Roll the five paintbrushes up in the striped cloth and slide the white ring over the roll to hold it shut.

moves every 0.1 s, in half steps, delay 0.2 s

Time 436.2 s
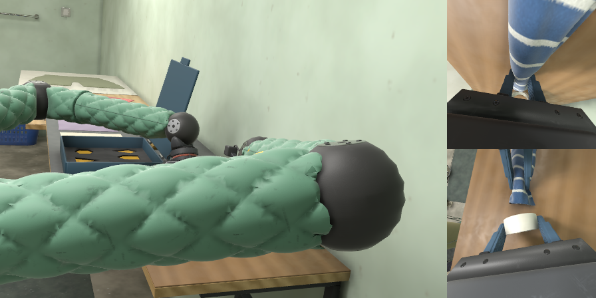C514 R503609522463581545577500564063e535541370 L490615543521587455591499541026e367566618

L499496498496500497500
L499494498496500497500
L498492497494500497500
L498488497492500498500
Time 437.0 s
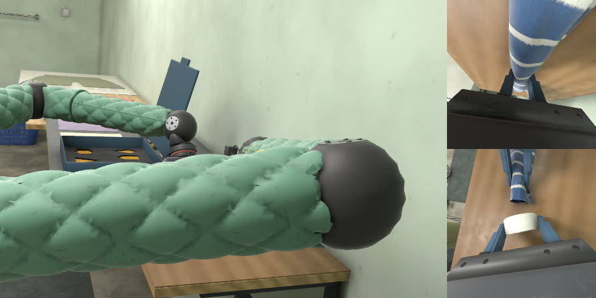C514 R503609522463581545577500564063e535540370 L490613543524582449591499541026e364566618

L501490497494500497500
L499492498494500497500
L498496497495500498500
L498498497
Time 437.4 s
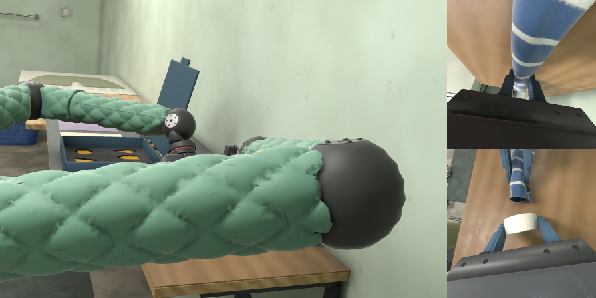C514 R503609522463581545577500564063e535540370 L490610543526579445591499541026e362567618

hold
hold
hold
hold
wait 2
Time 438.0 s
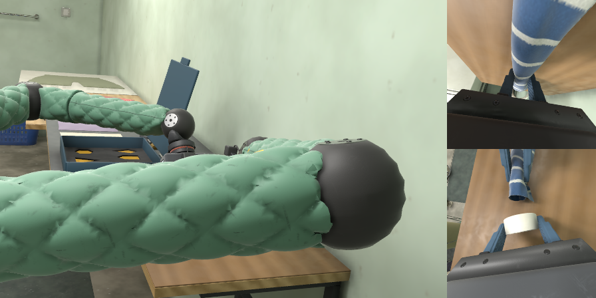C514 R503609522463581545577500564063e535541370 L490610543527578443591499541026e361567618

hold
hold
hold
hold
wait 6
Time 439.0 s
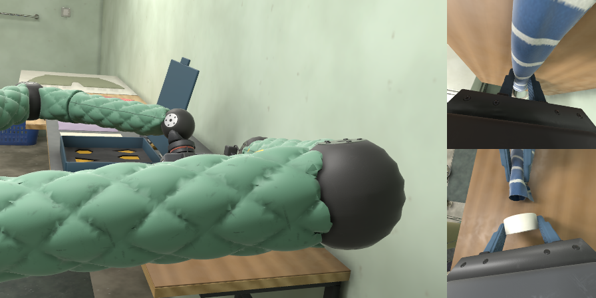C514 R503609522463581545577500564063e535541370 L490610543527578443591499541026e361567618

hold
hold
hold
hold
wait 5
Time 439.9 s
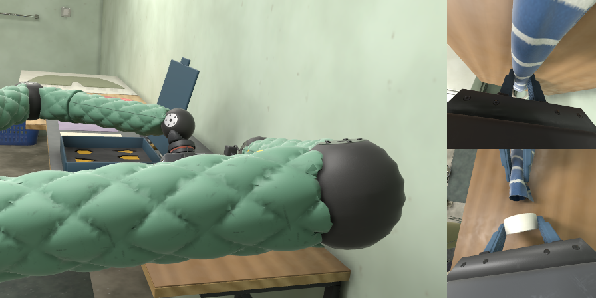C514 R503609522463581545577500564063e535541370 L490610543527578443591499541026e361567618

hold
hold
hold
hold
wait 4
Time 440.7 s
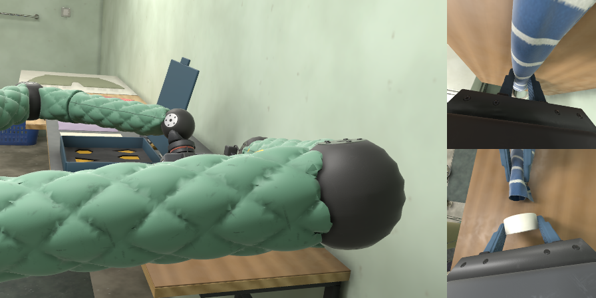C514 R503609522463581545577500564063e535541370 L490610543527578443591499541026e361567618

hold
hold
hold
hold
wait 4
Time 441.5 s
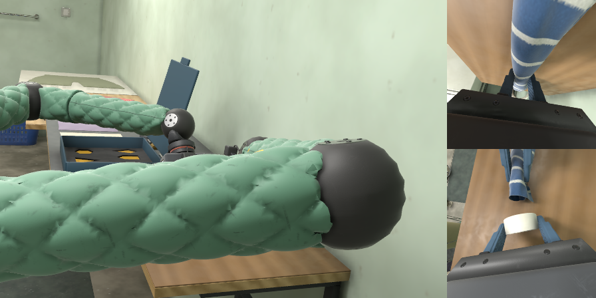C514 R503609522463581545577500564063e535541370 L490610543527578443591499541026e361567618

hold
hold
hold
R500502500
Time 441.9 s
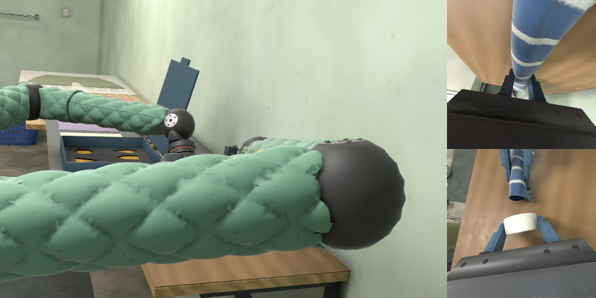C514 R503609522463581545577500564063e535541370 L490610543527578443591499541027e361567618

R499504503500498500500
R497504506500496500500
R498504508500494500500
R499504510500494500500
R496504509500494500500
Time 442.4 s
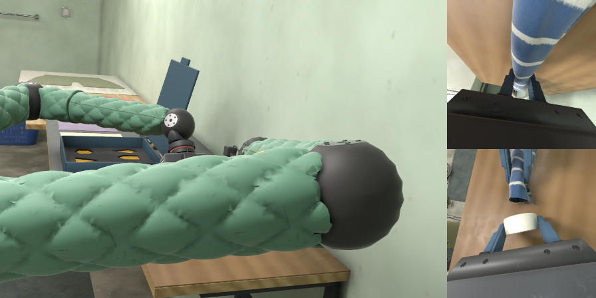C514 R503610524462581544575500566063e535541372 L490610543527578443591499541026e361567618

R494504510502494499500
R494504510502496499500
R498502508500496500500
R500502504
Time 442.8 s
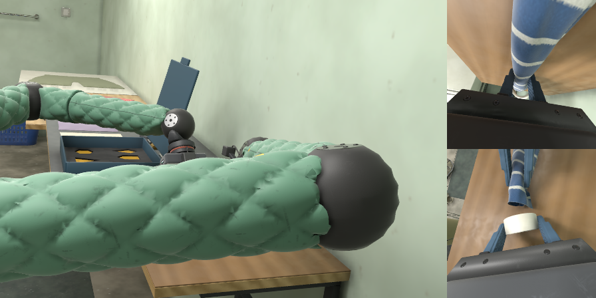C514 R502610526460581542572499569063e535543375 L490610543527578443591499541026e361567618

R500502500500498500500
hold
hold
hold
